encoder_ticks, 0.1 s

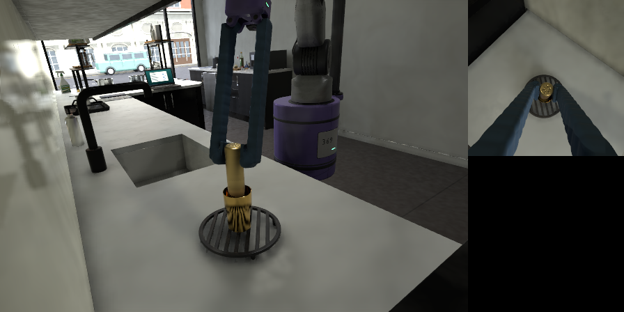R joints 58 25 105 0 29 1, 450 -665 187, 19 -30 -94, -85 -53 0, 34. Torso joints 205. Camera 887 -930 383, -80 48 -36, 54 84 -7
2704,2336,3246,2045,2373,2055,34,205

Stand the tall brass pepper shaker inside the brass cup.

2704,2343,3253,2044,2360,2056,24,205
